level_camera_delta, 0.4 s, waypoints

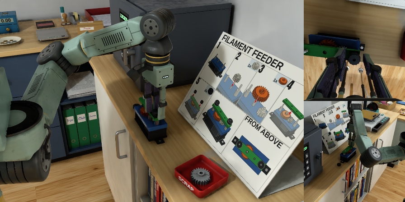R 13 444 723, 0 100 1, 49 1 -87, 38. Base. Camera 1405, 0 50 87, 100 0 0

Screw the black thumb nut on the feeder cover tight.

R500499500500442500500 B500500500
